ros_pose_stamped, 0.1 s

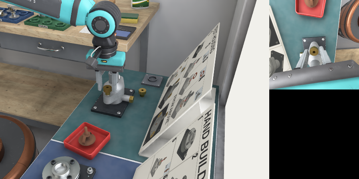R 641 236 100, 0 0 -100, -93 -36 0, 36. Camera 1038 -321 569, -39 72 -57, 87 49 3
pose: {position: {x: 0.6409, y: 0.2362, z: 0.1001}, orientation: {x: -0.824, y: 0.567, z: -0.001, w: 0.001}}
gripper: {position: 0.0359}

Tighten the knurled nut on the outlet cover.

pose: {position: {x: 0.6405, y: 0.2364, z: 0.1008}, orientation: {x: -0.964, y: 0.268, z: 0.000, w: 0.000}}
